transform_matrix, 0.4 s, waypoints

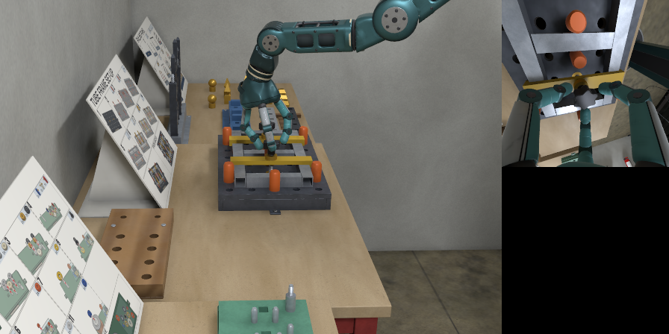R 568 -143 76, -25 15 -96, -82 49 29, 48, tips 0 -32 152, 28 16 152, -28 16 152. Base. Camera 678 1305 599, -4 -93 -37, -100 4 1
matrix: -0.517 -0.819 -0.250 0.568 -0.856 0.493 0.155 -0.143 -0.003 0.294 -0.956 0.076; gripper: 0.048; thumb: 0.000 -0.032 0.152; index: 0.028 0.016 0.152; middle: -0.028 0.016 0.152
base: 0.000 0.000 0.000

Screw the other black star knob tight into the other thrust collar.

matrix: -0.588 -0.773 -0.236 0.567 -0.809 0.561 0.176 -0.143 -0.003 0.294 -0.956 0.076; gripper: 0.034; thumb: 0.000 -0.025 0.152; index: 0.023 0.013 0.152; middle: -0.022 0.013 0.152
base: 0.001 0.000 0.000
